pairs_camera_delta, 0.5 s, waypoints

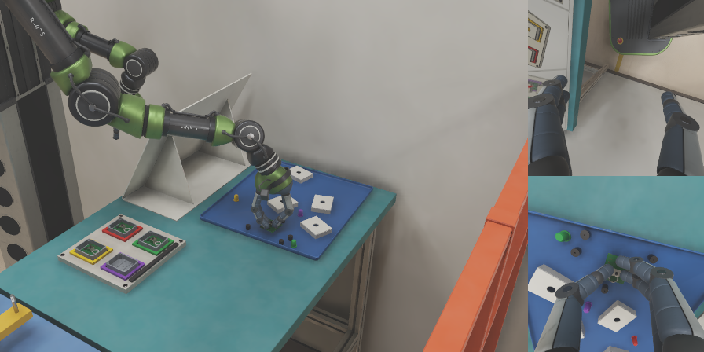R 17 113 1398, -5 89 46, -98 -14 15, 5, tips 0 -12 145, 12 9 146, -12 12 146. L -381 -119 1687, 11 88 46, -93 -8 36, 126, tips 0 75 145, 12 -74 147, -12 -74 147. Base. Camera 1695, 1 -86 -50

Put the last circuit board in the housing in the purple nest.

R: position x=-70 y=-24 z=-52 rotation rx=-0.5 ry=+15.7 rz=+9.1 grip=-3 thumb thumb_x=+0 thumb_y=+2 thumb_z=-1 index index_x=+0 index_y=+0 index_z=+0 middle middle_x=+0 middle_y=-3 middle_z=-1 | L: position x=+0 y=+0 z=+0 rotation rx=+0.1 ry=+0.0 rz=-0.1 | base forward=+0 left=+0 turn_left=+0.0
